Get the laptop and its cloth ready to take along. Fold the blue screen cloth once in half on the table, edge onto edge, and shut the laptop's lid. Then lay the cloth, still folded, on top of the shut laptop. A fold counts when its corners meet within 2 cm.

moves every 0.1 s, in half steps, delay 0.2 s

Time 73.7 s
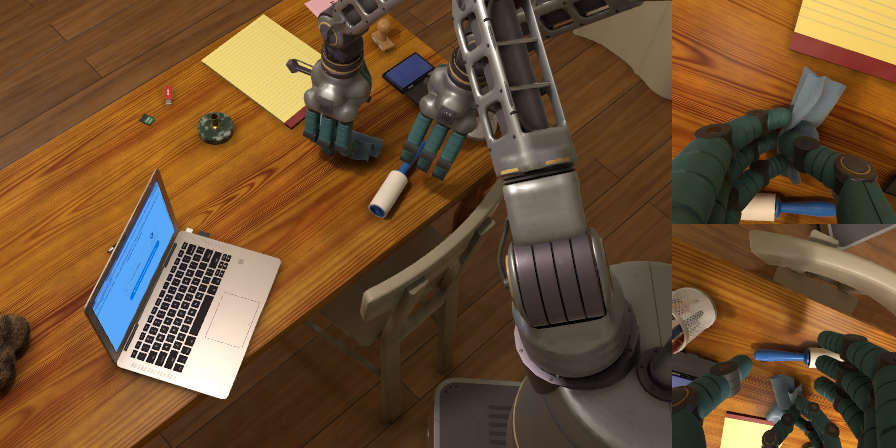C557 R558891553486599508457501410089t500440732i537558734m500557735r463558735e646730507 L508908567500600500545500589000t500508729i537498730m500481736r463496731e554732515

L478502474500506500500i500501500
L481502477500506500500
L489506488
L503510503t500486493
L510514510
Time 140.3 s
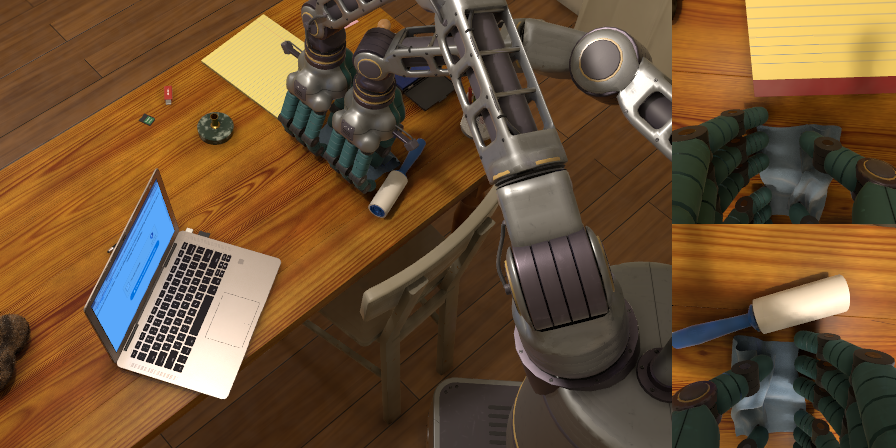C557 R524915554499600500430499429031t500468731i537527735m500528734r463527734e616781507 L500914579499600500570501572043t500537731i537466734m500466734r463466734e548744519

R510506504t500487502i500505500m500505500r500505500 L510504502
R508506503t500487502i500505500m500505500r500505500 L510504502t500511502i500496500m500496500r500496500
R510506502t500488501i500505500m500505500r500505500 L508504503499500501500t500509502
R510506502t500489501i500505500m500505500r500505500 Lt500510502i500496500m500496500r500496500
R510506502t500490501i500504500m500504500r500504500 L507506502499500501500t500508502
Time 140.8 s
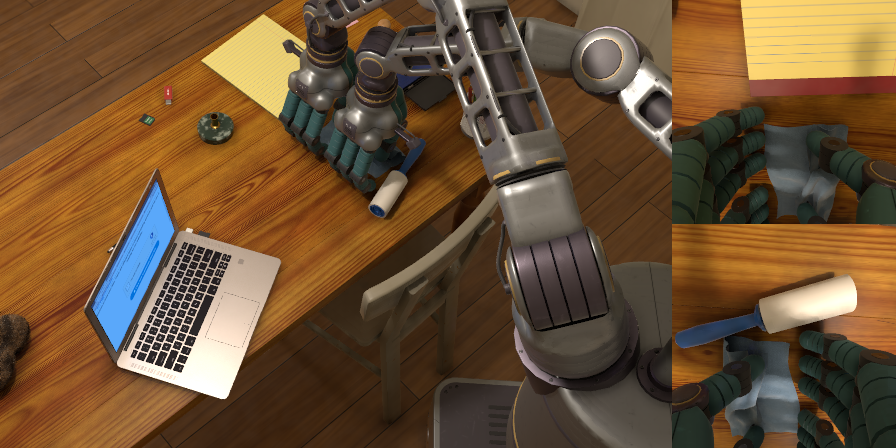C557 R525915555500600500430500429049t500457732i537534735m500534734r463534734e616781507 L501913580500600500570500572058t500546732i537461735m500461734r463461734e549745519

R508506503t500491501i500506500m500506500r500505500 L508506500t500509501i500496500m500496500r500496500
R508506503i500506500m500504500r500504500 L508506500t500507501
R508506503499500501500t500492501i500508500m500505500r500505500 L508506500t500508501i500496500m500496500r500496500
R508506500i500507500r500504500 L508506503r500496501
R508506500t500492501i500509500m500505500r500505500 L508506503t500507501i500497500m500496500r500495501
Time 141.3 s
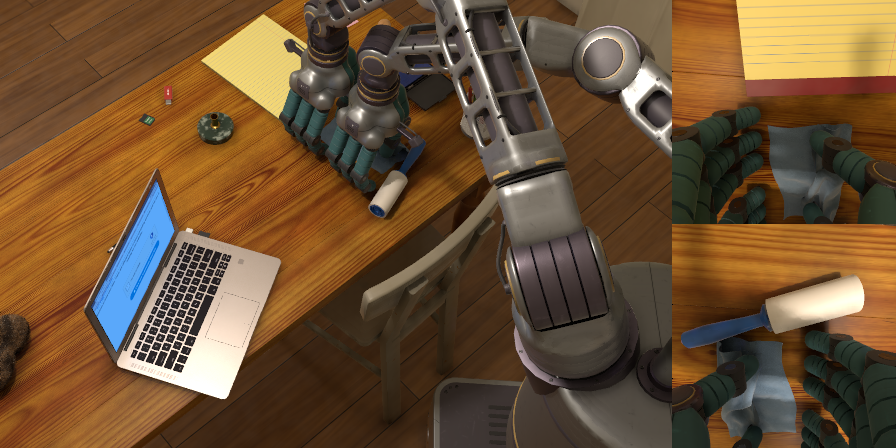C557 R526915556500600500430500429064t500449732i537542734m500541735r463541734e617781507 L501914581500600501570499572068t500552732i537456735m500456734r463456734e548744519

R508506500t500494501i500508500m500505500r500504500 Li500497500r500495501
R508506500t500493501i500509500m500508500r500505500 L508506500t500507500i500496500m500496500r500494500
R507506502i500507500m500507500 L508506500r500494500
R507506502m500506500 L508506500
Rt500496500i500502500 Lt500503501r500496501
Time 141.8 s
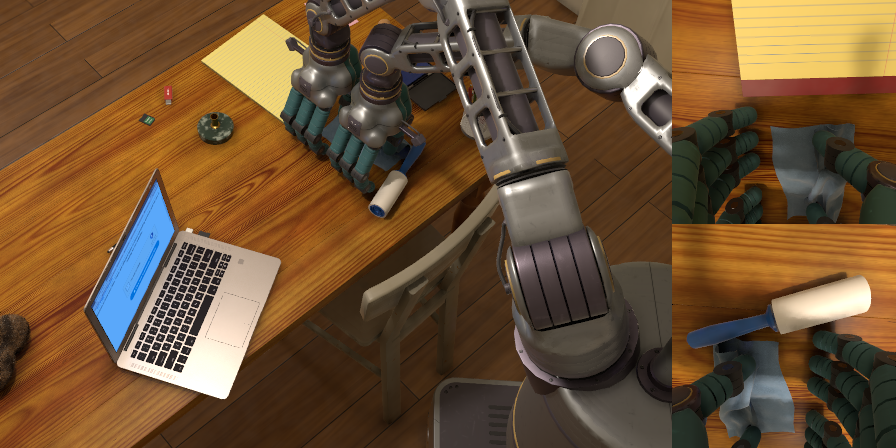C557 R527915557500600500430500429076t500445732i537552734m500549734r463548735e618781508 L502914582500600500570500572077t500556732i537451735m500451734r463451734e549745520

R506506497t500498500i500500501 Lt500502501
Ri500498500m500501500 Lt500501501
Rt500500501i500497501m500500501 Lt500500501
R504502496t500500501i500496500m500498500 L503502497t500499501r500498501
R504498496t500501501i500495500m500497500 L503496497
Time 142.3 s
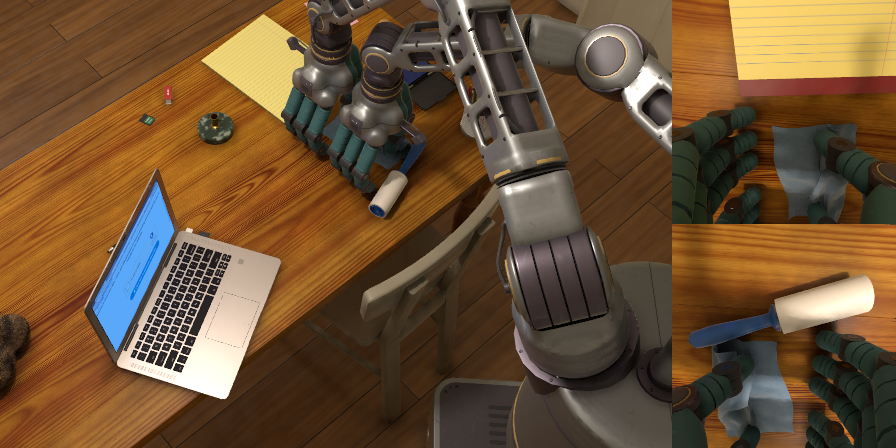C557 R528915558500600500430500429081t500443732i537555734m500553734r463549735e618781508 L503913582500600500570500572079t500557732i537449735m500449734r463448734e550745520

R504490496t500502501 L503490494t500499500r500499500
R503482494t500502500 L503482494t500498500r500502500
R502476496t500502500 L503474497
R502472496t500502499 L501470499t500498499r500503499
R503472497 L501474499t500498499
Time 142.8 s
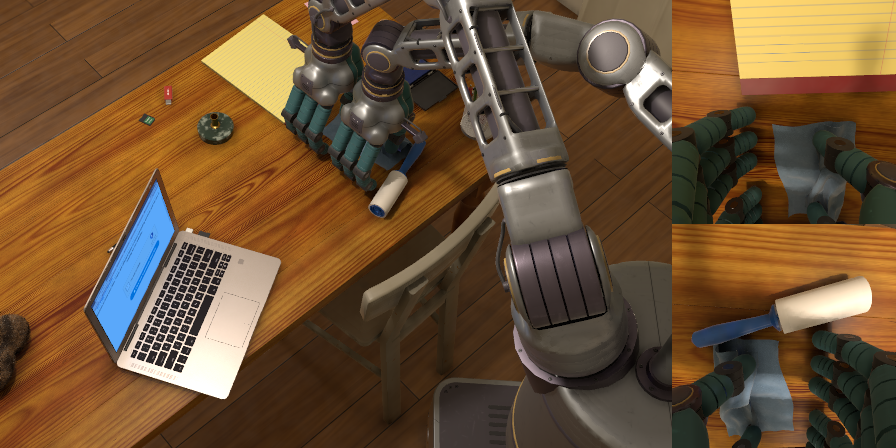C557 R528913558499600500430499429077t500445733i537550734m500550735r463549735e619779509 L503912582499600500570501572077t500555733i537449735m500450734r463448735e551744520

R503476497 L501478499
L501484499
R501492499
hold
hold
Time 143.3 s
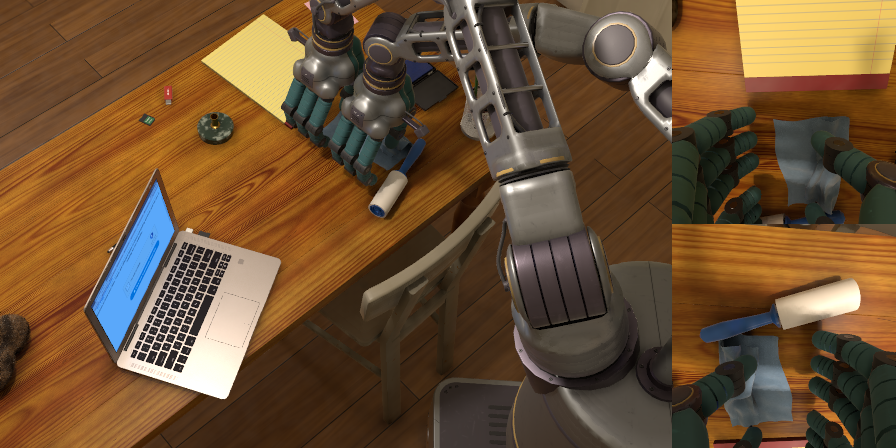C557 R528908557499600500430499429075t500447732i537550734m500550735r463549735e620776509 L503907582499600500570501572075t500553732i537449735m500449734r463450734e552740519

hold
R503496497
L503496497
hold
L503494497
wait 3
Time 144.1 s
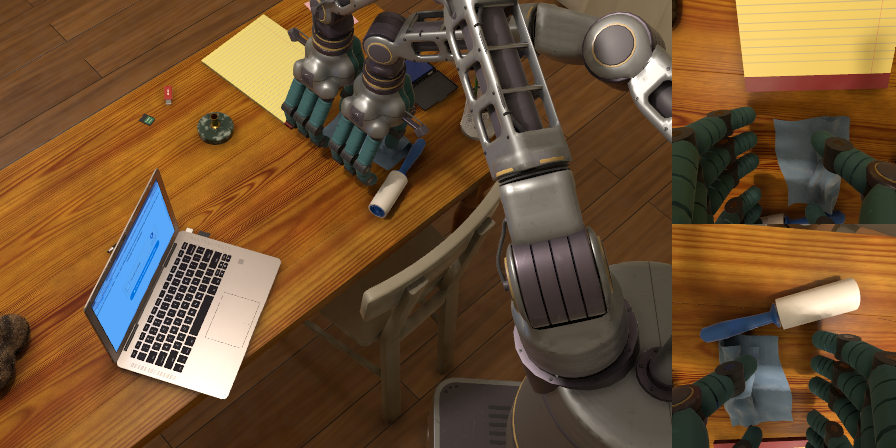C557 R528908558499600499430499429075t500447732i537550734m500550735r463549735e620776509 L503907582499600499570501572075t500553732i537449735m500449734r463450734e552740519

R516494502503500503500t500505500i500495500m500494500r500494500 L506502500500506500500t500495500i500506500m500505500r500505500
R528492503506502506500t500511500i500489500m500489500r500489500e538480519 L511506503500514500500t500489500i500511500m500511500r500510500
R538490505507502507500t500512500i500488500m500488500r500488500e548472524 L517510506500520500500t500488500i500512500m500512500r500511500
R535490502506502506500t500512500i500488500m500488500r500488500e541474516 L518510507500522500500t500488500i500512500m500512500r500511500
R523492500t500512500i500488500m500488500r500488500e525492509 L515510505501518499500t500488500i500511500m500511500r500511500
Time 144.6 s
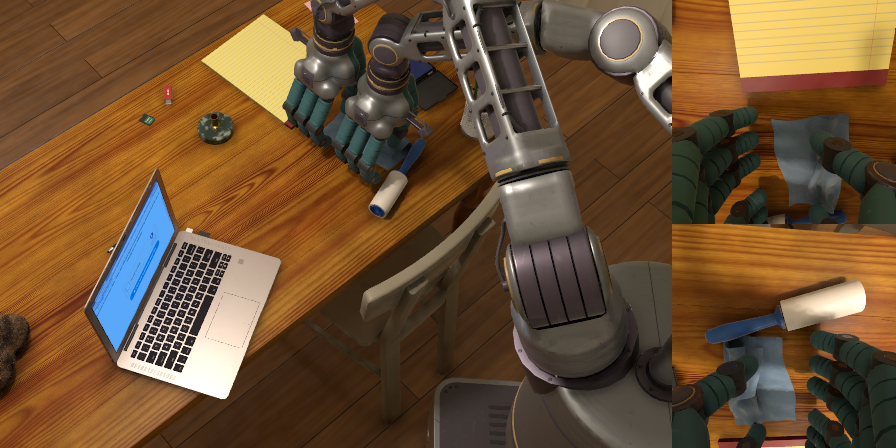C557 R530908558498600502429500429066t500451732i537546734m500545735r463544735e624772511 L504908582499600499573501568067t500549732i537454735m500454734r463454734e552741519

Rt500512500i500488500m500488500r500488500 L513508502501514499500t500497499i500502499m500501500r500501500
Rt500512500i500488500m500488500r500488500 L506502500t500499500i500502500m500501500r500500501
R501496499500500500500t500512500i500488500m500489500r500490500 Lt500500501r500499500
Rt500505500i500495500m500495500r500495500 L501494499501500501500t500495499i500503500m500504500r500503500
Rt500505500i500495500m500496500r500496500 L503494497t500498500i500502500m500502500r500502500
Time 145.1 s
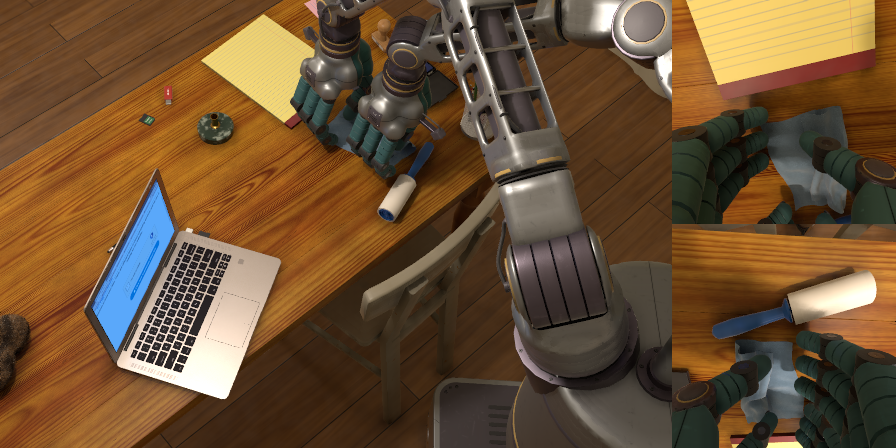C557 R535907559495600505429500430029t500469732i537527735m500527735r463526735e630768513 L507911584500600499582501557044t500537731i537466734m500465734r463465734e551743519

Rt500502500i500499500r500499500 Lt500498500r500501500
Rt500505498i500497499m500497499r500497499 Lt500494498i500503499m500502499r500503499
Rt500501500i500499500m500499500r500499500 Lt500499500i500501500m500501500r500501500
Rt500504499i500497499m500498499r500497499 Lt500496499i500502500m500502500r500503500
Rt500500501i500500501m500500501r500500501 L501502499t500501501i500500501r500501500
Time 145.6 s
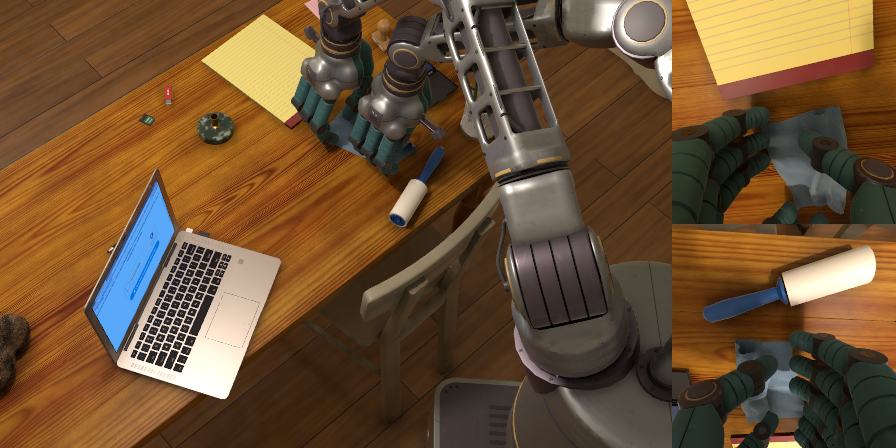C557 R535907559495600505429500430014t500477732i537519734m500520735r463519735e630767513 L507911584499600500582501557037t500533731i537469734m500468734r463467734e552742519

Rt500501500i500499500m500499500r500499500 L501508499t500499500i500501500m500501500
Rt500499500i500501500m500501500r500501500 L503512497t500502501i500499500r500501500
Rt500500501 L503510497
Rr500501500 L501504499
L500502497t500499501i500502500m500502500r500502500
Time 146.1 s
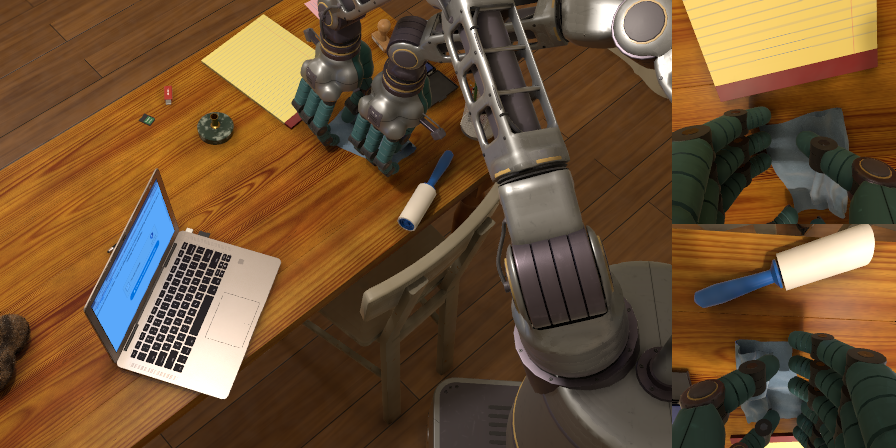C557 R535907559495600505429500430011t500479731i537518734m500519735r463518734e630767513 L507913584499600500582501557034t500532731i537470734m500470734r463469734e551744520

L503504497t500499500i500501500m500501500r500501500
L504506499t500495498i500504499m500503499r500503499
Rm500499500 L504506499t500490497i500506498m500505499r500505499
L506504500i500506498m500505499r500505499
L506502500
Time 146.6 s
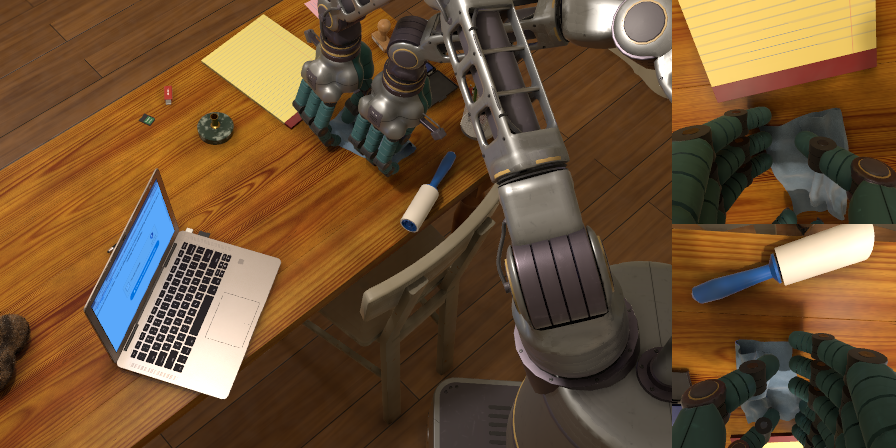C557 R535907559495600505429500430012t500479732i537519734m500519734r463518734e630768513 L508914584500600500582500557030t500529730i537471734m500471734r463471734e551745520

L507502502t500495499i500503500m500503500r500503500
L508502500i500503500m500503500r500503500
L508502500t500497500i500503500m500503500r500503500
L508500500t500497500i500503500m500503500r500503500
L507500502
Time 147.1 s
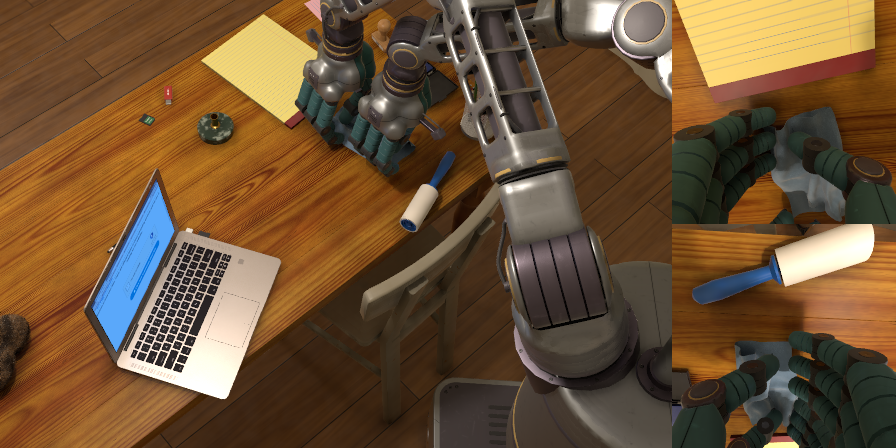C557 R535907559495600505429500430011t500479732i537519734m500519734r463518734e630768513 L508914585499600499582501557014t500519728i537478733m500477733r463477733e552745521

L507500502t500497500i500503500m500502500r500502500
L507500502m500502500r500502500
L507500502t500498500i500503500m500502500r500502500
L508500500t500498500m500502501r500502501
L508500500t500498500i500502500m500502501r500502501
